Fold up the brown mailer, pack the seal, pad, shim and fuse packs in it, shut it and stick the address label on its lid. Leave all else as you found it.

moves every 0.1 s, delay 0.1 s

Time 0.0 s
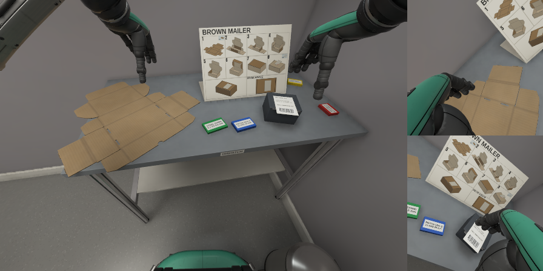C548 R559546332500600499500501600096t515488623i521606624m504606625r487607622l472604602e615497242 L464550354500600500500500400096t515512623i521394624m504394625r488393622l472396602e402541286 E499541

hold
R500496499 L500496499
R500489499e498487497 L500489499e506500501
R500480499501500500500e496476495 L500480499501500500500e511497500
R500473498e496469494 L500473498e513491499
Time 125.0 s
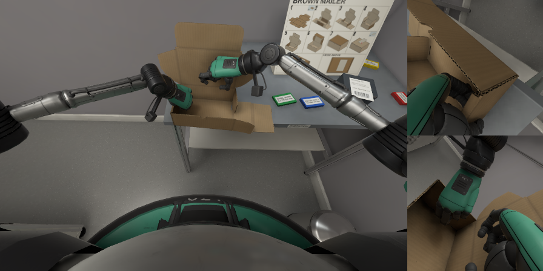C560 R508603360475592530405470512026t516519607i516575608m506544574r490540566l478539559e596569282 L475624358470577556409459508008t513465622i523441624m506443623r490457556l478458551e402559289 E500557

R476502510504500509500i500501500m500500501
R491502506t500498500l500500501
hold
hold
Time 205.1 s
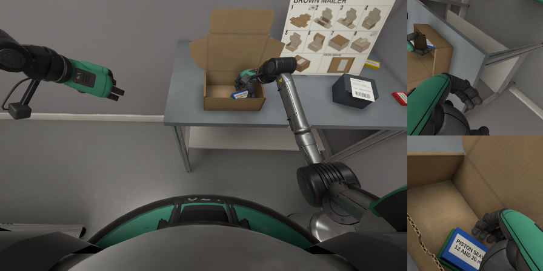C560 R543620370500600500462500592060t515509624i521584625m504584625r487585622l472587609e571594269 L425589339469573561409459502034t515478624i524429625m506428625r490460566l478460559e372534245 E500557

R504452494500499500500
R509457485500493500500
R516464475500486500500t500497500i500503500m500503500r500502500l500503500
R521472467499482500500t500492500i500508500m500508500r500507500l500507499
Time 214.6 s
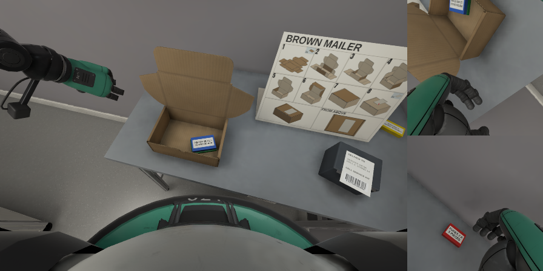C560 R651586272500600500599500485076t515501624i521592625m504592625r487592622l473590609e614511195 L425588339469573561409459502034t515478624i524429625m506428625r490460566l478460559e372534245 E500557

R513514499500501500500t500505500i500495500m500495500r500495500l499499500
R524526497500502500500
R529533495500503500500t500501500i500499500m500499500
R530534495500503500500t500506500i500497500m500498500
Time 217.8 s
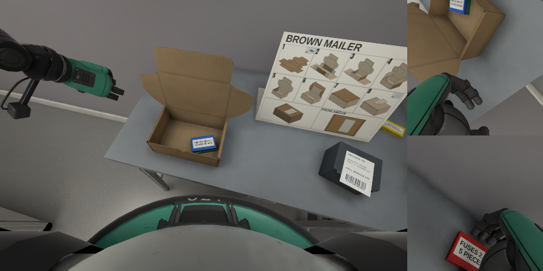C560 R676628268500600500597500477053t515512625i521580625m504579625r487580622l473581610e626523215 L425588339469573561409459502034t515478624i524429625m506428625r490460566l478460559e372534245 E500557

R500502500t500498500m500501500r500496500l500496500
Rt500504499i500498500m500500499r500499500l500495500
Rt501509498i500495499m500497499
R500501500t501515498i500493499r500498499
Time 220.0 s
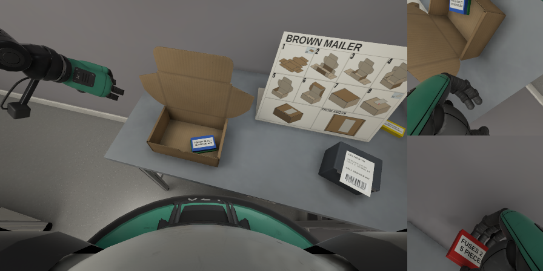C560 R676573267500600500598500481044t515516624i521575626m504574625r487574621l473571609e613508195 L425588339469573561409459502034t515478624i524429625m506428625r490460566l478460559e372534245 E500557

R488450508500489500500
R477458515500489500500
R465473523500489500500
R457487528500488500500
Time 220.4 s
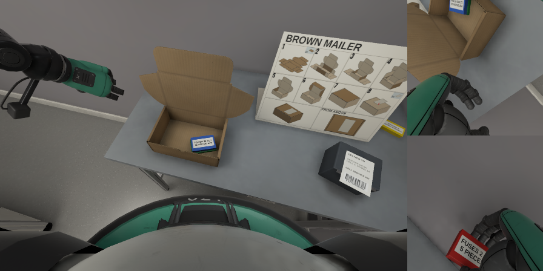C560 R671550271500600500600500499044t515516624i521575626m504574625r487574621l473571609e610506193 L425588339468573561409459502034t515478624i524429625m506428625r490460566l478460559e372534245 E500557

R454496531500488501500
R454499531500489501500
R454500531500489501500e511505513
R453501531500488500500t499514498i501492499m500495499r501499500
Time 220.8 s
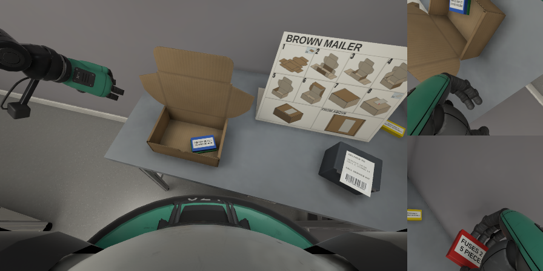C560 R653546283500600500599500516044t515516624i521575626m504574625r487574621l473571609e612505195 L425588339468573561409459502034t515478624i524429625m506428625r490460566l478460559e372534245 E500557

R453500531500488500500
R453500530500489501500
R453500531501489501500
R454500531501489501500
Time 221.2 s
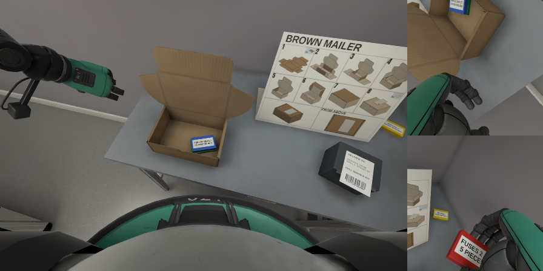C560 R633546296500600500595500532044t514516624i522574626m504574625r488575622l473571609e617508203 L425588339468573561409459502034t515478624i524429625m506428625r490460566l478460559e372534245 E500557

R454500531500488501500
R454500530500488500500
R458500528500490500500
R462500525500491500500
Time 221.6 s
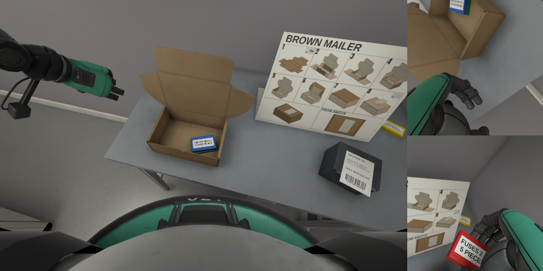C560 R614546310500600500588500547044t514516624i522574626m504574625r488575622l473571609e625513220 L425588339468573561409459502034t515478624i524429625m506428625r490460566l478460559e372534245 E500557

R468500520500492501500
R475500513501494501500e500544545
R480500508500496501500e497518527 Le500500500
R481499506500496500500e498500517
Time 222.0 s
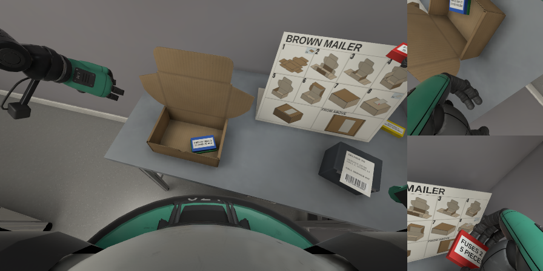C560 R600547318499600500583500556044t514516624i522574626m504574625r488575622l473571609e628533241 L425588339468573561409459502034t515478624i524429625m506428625r490460566l478460559e372534244 E500557

R481499506500496500500t501515498m501494498e498497515
R480499507500495500500e498495514
R471500507500493500500e496492519
R458500505500491500500e493489525 Le500502500
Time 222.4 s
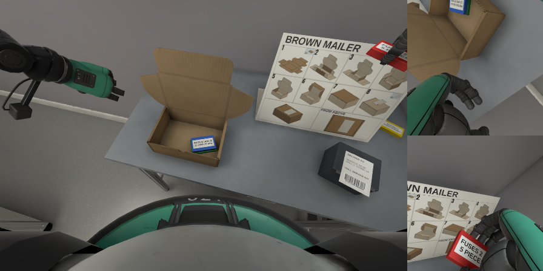C560 R593547321500600500579500561044t514516624i522574626m504574625r488575622l473571609e626532249 L425589339469573561409459502034t515478624i524429625m506428625r490460566l478460559e372534245 E500557

R463499503500493500500e494491522
R481499501
R496499500500499501500
hold
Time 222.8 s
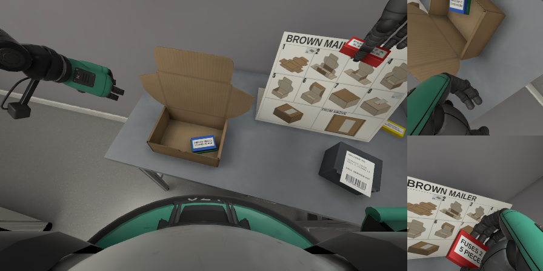C560 R580546323500600500573500568044t515516624i522574626m505574625r488575622l473571609e624529256 L425588339469573561409459502034t515478624i524429625m506428625r490460566l478460559e372534244 E500557

hold
R485500499500497500500e497495508
R462500498500492500500t502515497i499492498r499499500e491489521 Le500498500
R446499497500489500500e485485531 Le500500500
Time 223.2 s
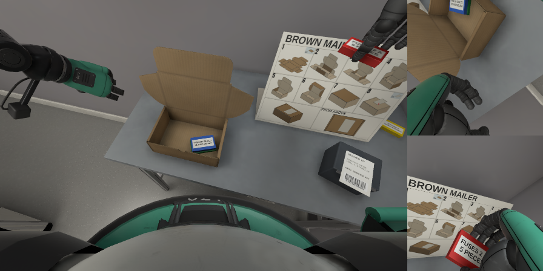C560 R578546323499600500572500569044t515516624i522574626m505574625r488575622l473571609e623528258 L425589339468573561409459502034t515478624i524429625m506428625r490460566l478460559e371534245 E500557

R442500497500489500500e481486535
R443500497500489500500e477482535
R444500497500488500500e476475530
R445499496500488501500e473468525
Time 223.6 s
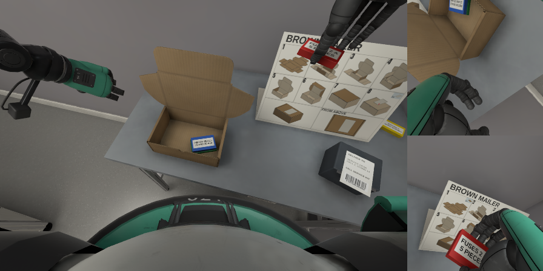C560 R555546322500600500560500580043t516516624i521574625m504574625r487574622l473571609e616521271 L425588339469573561409459502034t515478624i524429625m506428625r490460566l478460559e372534244 E500557

R444499495500488501500e471464521
R444499496500488501500e466462518
R444500497500489500500e463468519
R444499497500489501500t500515498r500498500e460480522
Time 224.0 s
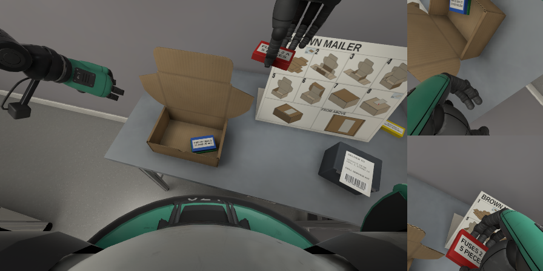C560 R532546321500600500546500589043t516516624i521574625m504574625r487574622l473571609e604507281 L425588339468573561409459502034t515478624i524429625m506428625r490460566l478460559e372534245 E500557

R444499497500488501500e459487522
R444499497500488501500e458491521
R444499496500488501500e456492518
R444500496500488501500
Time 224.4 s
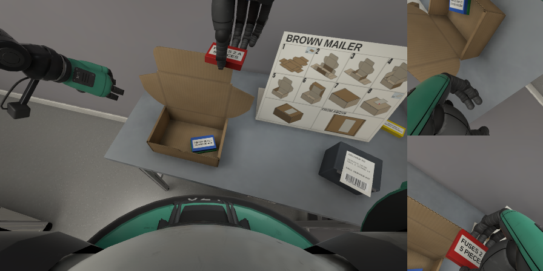C560 R509546320500600500531500595044t516516624i521574625m504574625r487574622l473571609e586500290 L425588339468573561409459502034t515478624i524429625m506428625r490460566l478460559e372534244 E500557

R444502497500488501500
R449512497500489501500
R455524498500489501500
R469538499500488501500e478515510
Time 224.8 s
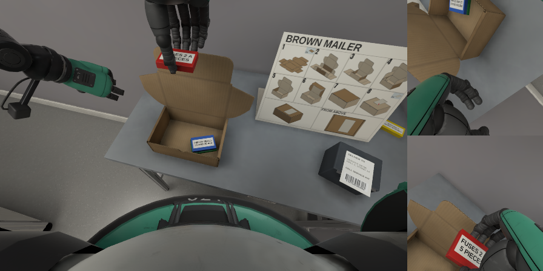C560 R486548319500600500515500599044t516516624i521574625m504574625r487574622l473571609e568499297 L425588339469573561409459502034t515478624i524429625m506428625r490460566l478460559e372534245 E500557

R484548500501488501500e492524511
R495554500501489501500t499515498r501498500
R499556500500489502500
R500556500500488501500
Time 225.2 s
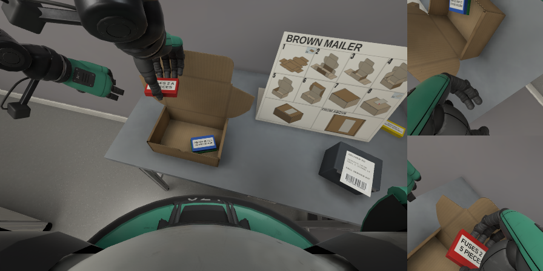C560 R477566318501600501499499600044t515516624i521574625m504574625r487574622l473571609e562507301 L425588339469573561409459502034t515478624i524429625m506428625r490460566l478460559e372534245 E500557

R501556500500488501500
R500556500500492501500e501524505
R501556501
R500555501
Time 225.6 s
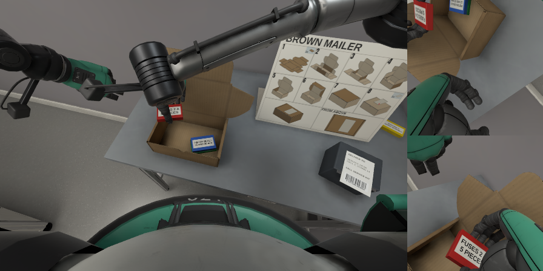C560 R477590318500600500484500599044t515516624i521574625m504574625r488574622l473571609e563519304 L425588339469573561409459502034t515478624i524429625m506428625r490460566l478460559e372534244 E500557

R500556500
R500556500e488531502
R500555500e493538500
R500543501e499539498
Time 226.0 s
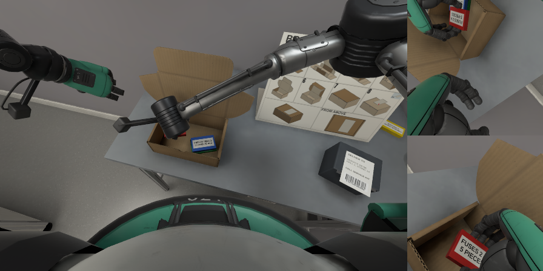C560 R477613319500600500483500599044t515516624i521574625m504574625r488574622l473571609e559531306 L425588339469573561409459502034t515478624i524429625m506428625r490460566l478460559e372534245 E500557

R501528500t500514498i500494499m500495498e503532497
R501512500t500506500i500497500m500498500r500499500e503516498
Rt500499500i500501500m500501500r500501500
Rt500499500m500501500l500501500
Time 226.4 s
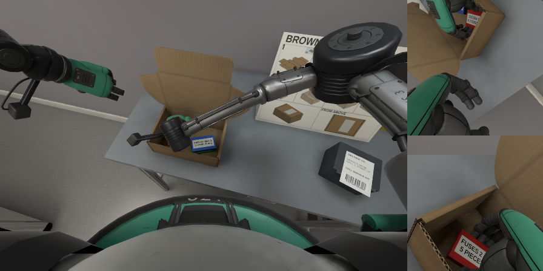C560 R477626319500600500483500599044t515515624i521574625m504574625r488574622l473571609e559543305 L425588339469573561409459502034t515478624i524429625m506428625r490460566l478460559e372534245 E500557

Rt500499500i500502500m500502500r500502500l500502500
Rt500498500i500502500m500502500r500503500l500503500
Rt500497500i500504500m500504500r500504500l500505500
Rt500498500i500504500m500504500r500505500l500506500
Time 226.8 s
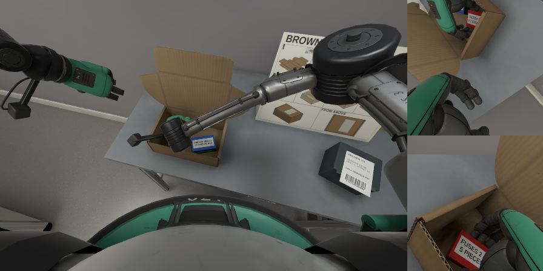C560 R477626319499600500483499599049t515513624i521576625m504576625r488576622l473572609e559544305 L425588339469573561409459502034t515478624i524429625m506428625r490460566l478460559e372534245 E500557

Rt500499500m500503500r500505500l500509500
Rt500501500m500502500
Rr500501499
hold
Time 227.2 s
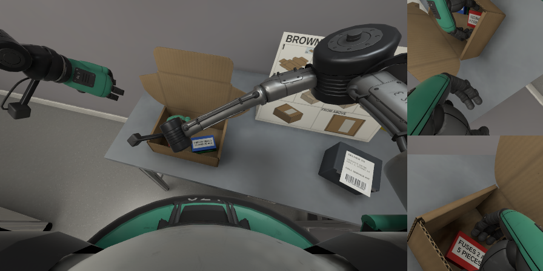C560 R477626319499600500483499599054t515512624i521580625m504581625r488582622l473582609e559544305 L425588339469573561409459502034t515478624i524429625m506428625r490460566l478460559e372534245 E500557

Rl500501500
hold
R500500500
R500499500t500499500i500502500m500501500r500501500l500501500
R500484500t500494500i500507500m500507500r500507500l500506500
R500461500
R500446500e509471502
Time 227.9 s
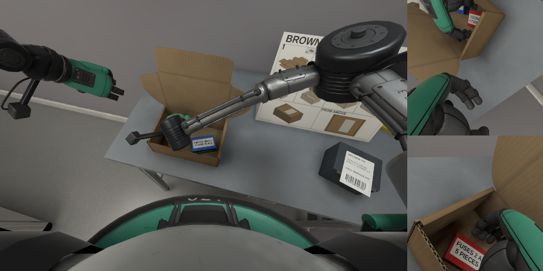C560 R477622319499600500484500599061t515509625i521585625m504585625r487586621l472588609e560543305 L425588339469573561409459502034t515478624i524429625m506428625r490460566l478460559e372534244 E500557

R500442500e508468501
R500442500e509469500
R500443500e506470498
R500443500500502499500
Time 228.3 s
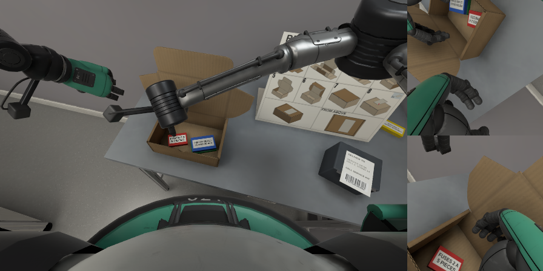C560 R477598319499600501484499599066t515506624i521587625m504588625r487588621l473590609e564530305 L425588339469573561409459502034t515478624i524429625m506428625r490460566l478460559e372534245 E500557

R500442500500503499500
R500444499499504499500
R500443500500505500500e499474495
R501443501500505500500e500472494
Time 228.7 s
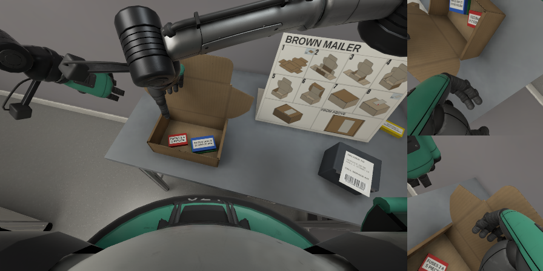C560 R477575319500600500489500599066t515506624i521587625m504588625r488588621l473590609e565520304 L425589339469573561409459502034t515478624i524429625m506428625r490460566l478460559e372534245 E500557

R503444500500505500500
R513447501500505500500
R527456501500505499500
R542470503500505499500
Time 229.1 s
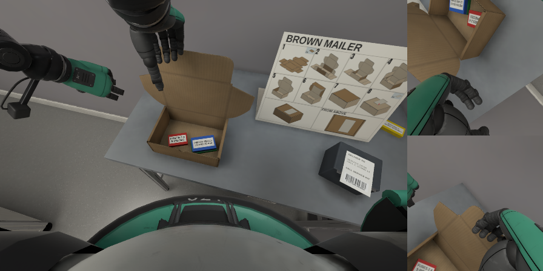C560 R481552319499600501496499600066t515506624i521587625m504588625r488588621l473590609e566510301 L425588339469573561409459502034t515478624i524429625m506428625r490460566l478460559e372534245 E500557

R552485503500505500500
R557495504499506500500e551504483
R558499504499505499500e551506479
R557500504500505499500e550508475
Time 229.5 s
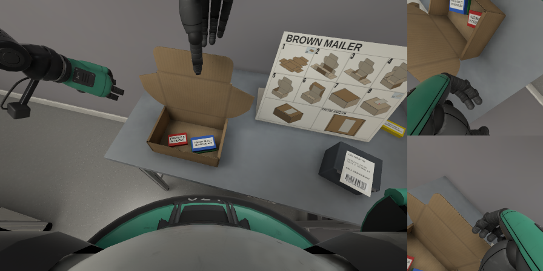C560 R501546320499600500504500600066t515506624i521587625m504588625r488588621l473590609e583508296 L425588339469573561409459502034t515478624i524429625m506428625r490460566l478460559e372534244 E500557

R556500503500505499500
R557500503500506499500
R557500503500505499500
R557500503500505500500
